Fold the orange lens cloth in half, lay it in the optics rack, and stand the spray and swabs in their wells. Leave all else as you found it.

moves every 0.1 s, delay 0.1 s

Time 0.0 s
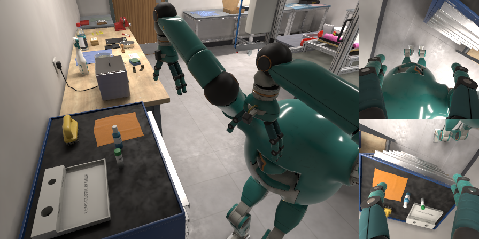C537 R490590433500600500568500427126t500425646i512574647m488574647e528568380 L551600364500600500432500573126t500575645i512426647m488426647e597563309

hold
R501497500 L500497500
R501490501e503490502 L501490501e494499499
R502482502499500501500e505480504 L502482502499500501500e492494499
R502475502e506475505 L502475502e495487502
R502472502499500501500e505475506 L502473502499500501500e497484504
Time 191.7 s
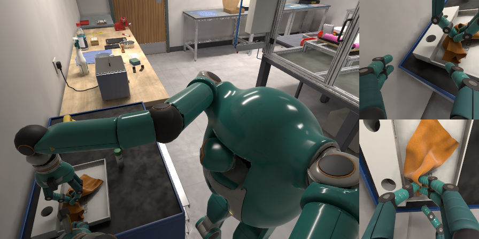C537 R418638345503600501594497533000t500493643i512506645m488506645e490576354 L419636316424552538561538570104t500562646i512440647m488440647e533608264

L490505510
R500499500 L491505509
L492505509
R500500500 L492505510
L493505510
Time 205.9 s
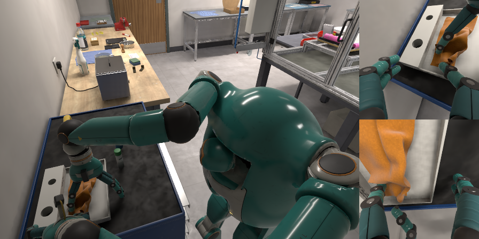C537 R435646349512597477594497534126t500425645i512574647m488574646e500574351 L419637325439564547576529558075t500548646i512455647m488456647e525605272

L509501509498505493500t500493500i500508500m500508500
L509501509498505492500t500492500i500511500m500511500
L509501509497505492500t500489500i500512500m500512500
L509501508498505493500t500488500i500505500m500505500
L508501508498505494500t500488500i500506500m500506500
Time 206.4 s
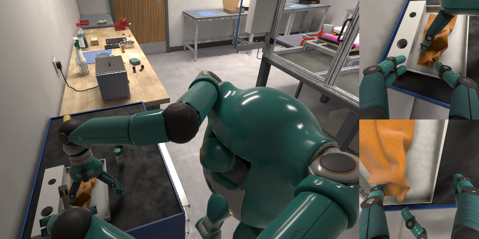C537 R435646349511597477594497534126t500425645i512574647m488574646e500574351 L424637330454574550585520548052t500537646i512468647m488468647e521601275

L507501508498504494500t500494500i500506500m500506500
L507502507498503495500t500494500
L506502506499503496500t500494500i500506500m500506500
L505501505499503496500t500496499i500503499m500503499
L502500503t500488496i500510497m500510497
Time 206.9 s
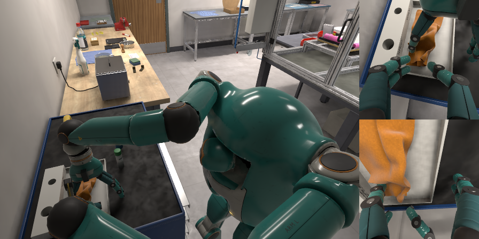C537 R435647349511597477594497534126t500425645i512574647m488574646e500574351 L429638334466579550590513542031t500524646i512476647m488476647e519599279

Lt500495499i500503499m500503499
Lt500492498i500506499m500506499
Lt500505502i500498502m500498502
L500501500i500498501
L499502501m500497501
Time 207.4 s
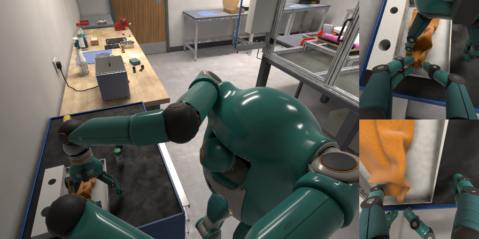C537 R435647349511597477594497534126t500425645i512574647m488574646e500574351 L430638335468580550591511540015t500515644i512483646m488483646e518599280

L499504502
L499505504
L498506505
L497506505
L497507506
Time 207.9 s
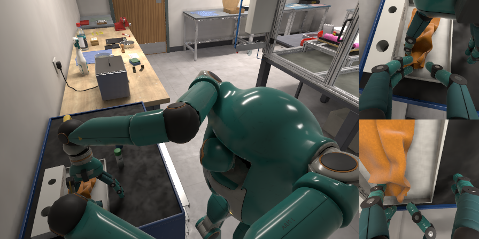C537 R435647349511597477594497534126t500425645i512574647m488574646e500574351 L429640336468580550591511540024t500521646i512480646m488480647e517600281

L498507506
Rt500502501 L498506505
L498505504
L499504503t500496500i500504500m500504500
L499502501t500497499i500502499m500503499
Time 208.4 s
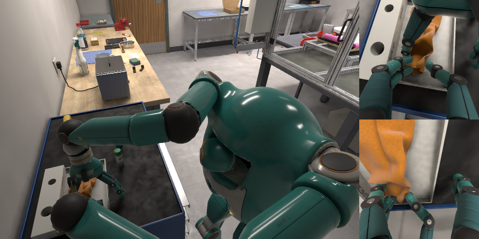C537 R435646349511597477594497534126t500425646i512574647m488574646e500574351 L428643339468580550591511540024t500521646i512480646m488480647e516601283

Lt500497500i500502500m500503500
L498500500t500495500i500504500m500505500
hold
L499500500t500495500i500504500m500505500
L499500499t500495500i500504500m500505500
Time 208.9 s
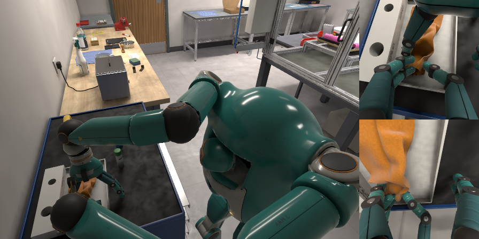C537 R435647349511597477594497534126t500425646i512574647m488574646e500574351 L427644340468580550591511540012t500515645i512485646m488486647e516602284

Lt500495500i500504500m500505500
L499500500t500495500i500504500m500505500
Lt500495500i500504500m500505500
Lt500495500i500504500m500505500
Lt500495500i500504500m500506500
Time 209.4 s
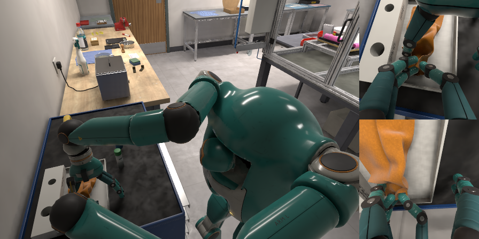C537 R435646349511597477594497534126t500425646i512574647m488574646e500574351 L427644340468580550591511540000t500508645i512490646m488493647e516602284

Lt500495500i500505500m500506500
Li500506500m500506499
Lt500498498i500507499
Lt500495498i500503499
Rt500502500 L502500500t500490496i500506497m500508497
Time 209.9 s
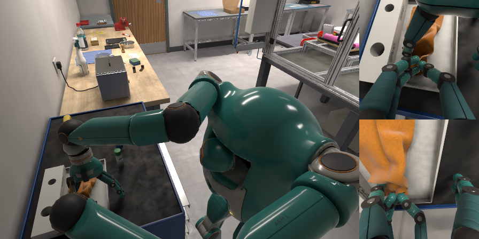C537 R435646349511597477594497534126t500425646i512574647m488574646e500574351 L427644340468580550591511540000t500507647i512493648m488495648e516602284

L504500501t500486494i500508496m500510495
L505500501t500484493i500511495m500512494
L506500502
L507500503
L507500502
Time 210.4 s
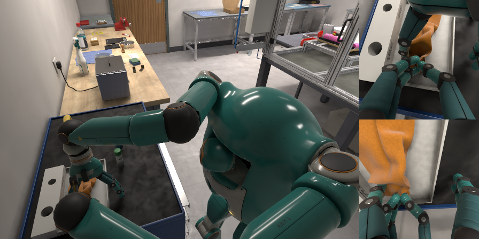C537 R435647349512597477594497534126t500425645i512574647m488574646e500574351 L429644340468580550591511540000t500505647i512493648m488496648e517602282

Rt500501501 L506499502501499500500
L506500502
L505500502500500500500
L504500501
L502500500
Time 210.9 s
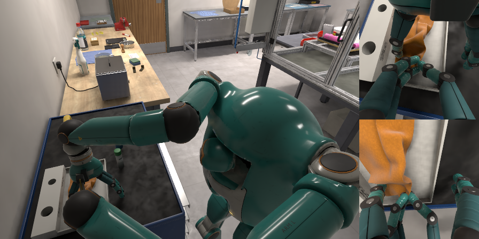C537 R435647349512597477594497534126t500425645i512574647m488574646e500574351 L432644341467580550591511541000t500505647i512493648m488496648e519602279

hold
hold
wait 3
L500499500
hold
hold
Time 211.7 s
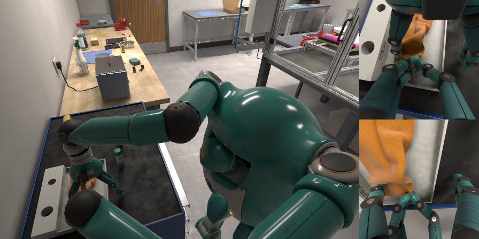C537 R435647349511597477594497534126t500425646i512574647m488574646e500574351 L433643341467580550591511541000t500505647i512493648m488496648e519602279

hold
L501500500
L503501501
Rt500500501 L505502501
L505501500
L506501500
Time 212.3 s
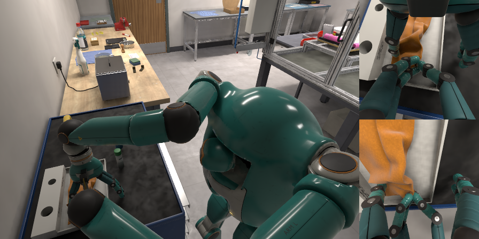C537 R435646349511597477594497534126t500425646i512574647m488574646e500574351 L435644342467580550591511541000t500505647i512493648m488496648e520602278

Rt500501500 L506501500
L505501500t500486493
L503500500
hold
Rt500501500
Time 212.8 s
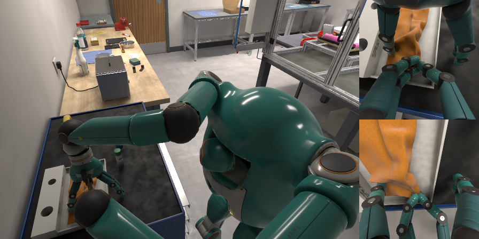C537 R435646349511597477594497534126t500425646i512574647m488574646e500574351 L437644342467580550591511541000t500505647i512493648m488496648e521602275

L500500500
Rt500501500
Rt500501500
hold
hold
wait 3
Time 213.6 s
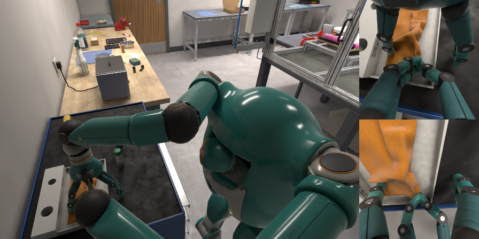C537 R435647349512597477594497534126t500424645i512574647m488574646e500574351 L437644342467580550591511541000t500503646i512498646m488497648e521602275

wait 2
Rt500502501 L500499500
L500497499499501500500t500490495i500505498m500510496
L501496498t500500497i500497499m500500497
L502495497500500500500t500502499i500497500m500499498
L502494496502500501500t500512500i500489501m500489499
L502494494505501501500t500508501i500495501m500494500
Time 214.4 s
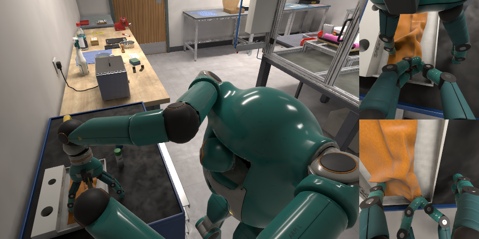C537 R435647349512597477594497534126t500425645i512574647m488574646e500574351 L438642341468580550591511540000t500504645i512496645m488495646e522601275

L504495491506501501500t500515500i500489501m500487500
L504494489507501501500t500504500i500496500m500496500
Rt500502501 L504494488507501501500t500509500i500489500m500490500
L504494487506501501500t500503500i500495500m500496500
L504495487505501501500t500511500i500488500m500489500
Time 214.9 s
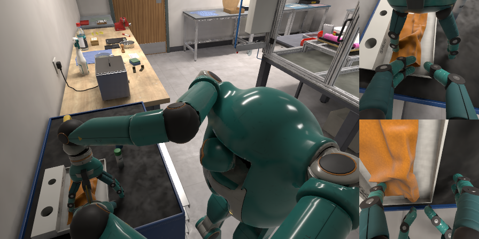C537 R435647349512597477594497534126t500425645i512574647m488574646e500574351 L439639336467573559591509540017t500518646i512484647m488483646e526604270

L504496489505501501500t500517500i500483500m500483500
L502498494t500521500i500478500m500478500
hold
hold
hold
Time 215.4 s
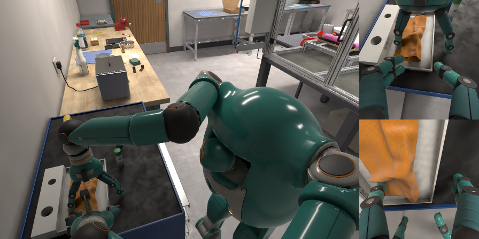C537 R435647349511597477594497534126t500425645i512574647m488574646e500574351 L441637332466569564592508540063t500541646i512461647m488461647e530606267

R500498500 L501499497t500504500i500496500m500497500
R500494500 L502497495501499501500t500504500i500496500m500496500
R500491500 L502496493t500506500i500494500m500494500
R500489500t500499500 L502495492501499501500t500504500i500496500m500496500
R500489500 L502494491502499501500t500508500i500492500m500492500
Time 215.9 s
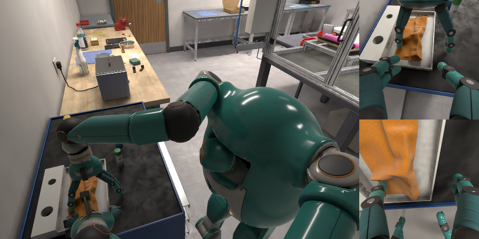C537 R435644349512597477594496534126t500426646i512574647m488574646e500573351 L442636330465568564591508540076t500547646i512454647m488454646e531606266

R500490499t500503499i500495500m500495500 L502494490502499501500t500503500i500496500m500496500
R499493499501500501500t500504501i500496501m500496501 L502493489501499501500t500509500i500491500m500491500
R498494498502500502500t500514504i500489503m500489503 L503493488501499502500t500503500i500497500m500497500
R495495495504500503500t500505500i500495500m500494500 L503493489502499502500t500510500i500490500m500491500
R492496492505501504500t500507498i500491499m500490499 L502493489502499501500t500502500i500498500m500498500
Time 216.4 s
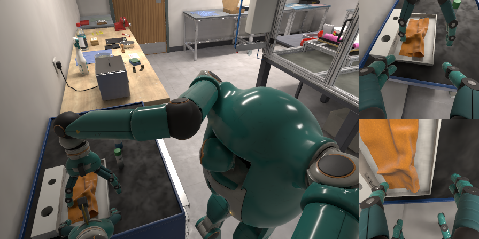C537 R435640349511597478594497534120t500431647i512569648m488569648e502571351 L443632324462566565590510542094t500556646i512445647m488445647e535606263

R491498492505501505500t500504497i500494498m500493498 L502493489502499501500t500509500i500491500m500491500
R490500492505500505500t500506499i500492499m500491499 L502494490502499501500t500502500i500498500m500497500
R491500492504500504500t500507499i500490499m500489499 L502494490502499501500t500510500i500490500m500490500
R493500493503501504500t500507500i500489500m500488500 L502495491501499501500t500503500i500497500m500497500
R493501494503500504500t500507500i500489500m500487500 L502496493501499501500t500509499i500491499m500491499
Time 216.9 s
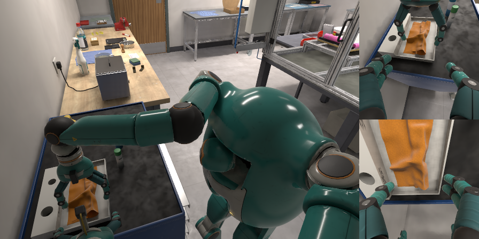C537 R430638345503599487594502533095t500442646i512555647m488553646e502574350 L444628318460562567589510545112t500565646i512436647m488436647e538606260

R494502494503500503500t500507500i500488500m500487500 L502496495t500507499i500493499m500493499
R495502495503500503500t500508500i500488500m500488500 L500498497501500501500m500494500
R495502496502500503500t500508500i500488500m500493500 Lt500502500
R496502496502500502500t500509500i500490500m500495500 L500501500
R497502497502500502500t500509500i500495500m500495500
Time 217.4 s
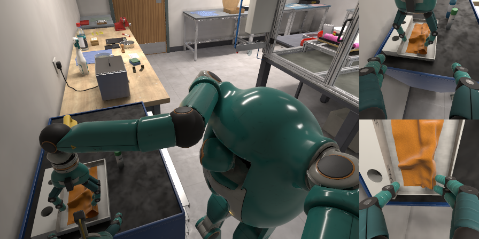C537 R426639342496600493594506533066t500454646i512537647m488536646e503576349 L444626316458561568588511545126t500575645i512426646m488426646e540607259

R498503499t500511500i500496500
R500504500t500504499i500495499m500496499
R501506500t500514497i500487497m500487498
R501507500t500502500i500498500m500499500
R501508501t500512498i500493499m500493499
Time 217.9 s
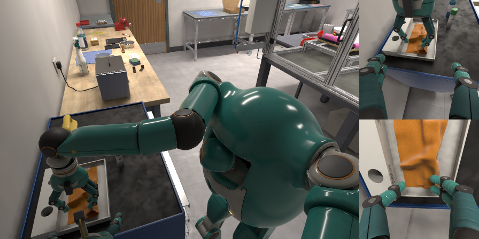C537 R425641341495600494594507533043t500467645i512527646m488528646e503578349 L444626316458561568588511545126t500575645i512426646m488426647e540607259

R502508501t500498501i500506501m500506501e501500500
R502508500i500506501m500505501
R501506500
R501507500
R501504500
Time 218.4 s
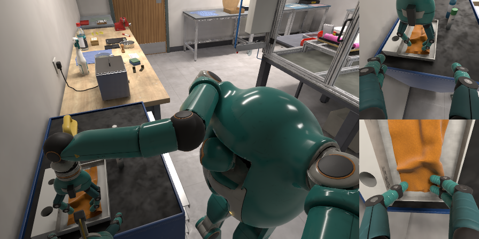C537 R426645342495600494594507533043t500469645i512529646m488530646e503579349 L444626316458561568588511545126t500575645i512426646m488426647e540607259

R501502500
hold
R500499500
R500496500
R499494500
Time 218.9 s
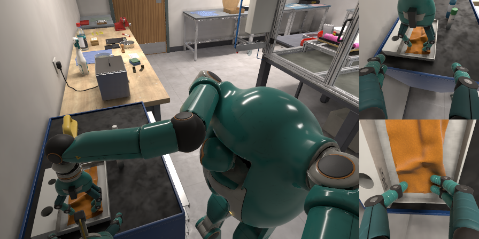C537 R427646342495600494594507533044t500469645i512530647m488530646e504579349 L444627316458561568588511545126t500575645i512426646m488426647e540607259

R499492501
R499492502
R499493502
R498494503
R497493505
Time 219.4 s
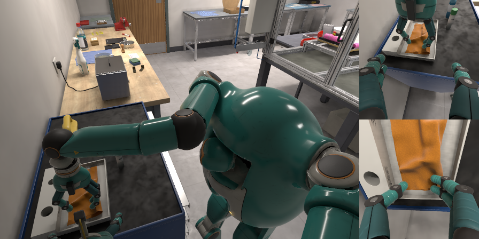C537 R426642342495600494594507533045t500469645i512530647m488530646e504577349 L444626316458561568588511545126t500575645i512426646m488426647e540607259

R494493511
R492494516
R491497518 L500500500
R491501519
R492504517
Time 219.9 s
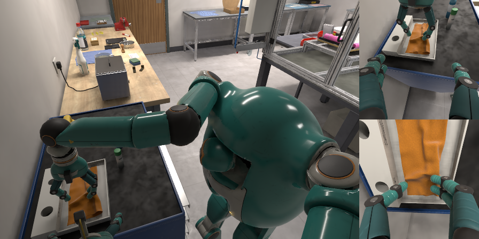C537 R422639350495600494594507533045t500469645i512530647m488530646e500575350 L444626316458561568588511545126t500575645i512426646m488426647e540607259

R493506515
R497506510
R500506505
R502507501
R502508501
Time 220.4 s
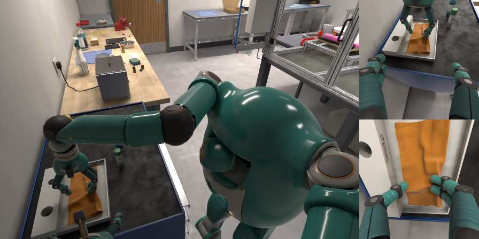C537 R420642356495600494594507533045t500469645i512530647m488530646e497576351 L444626316458561568588511545126t500575645i512426646m488426647e540607259

R501507501
R500507501
R500506500
R501505500
hold
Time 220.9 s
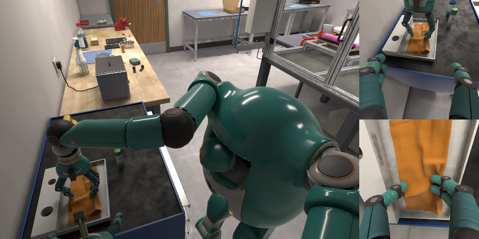C537 R421646356495600494594507533045t500469645i512530647m488530646e497578351 L444626316458561568588511545126t500575645i512426646m488426647e540607259

hold
R500500500
R500497500
R500493500
R500491500
R499489501e499491502
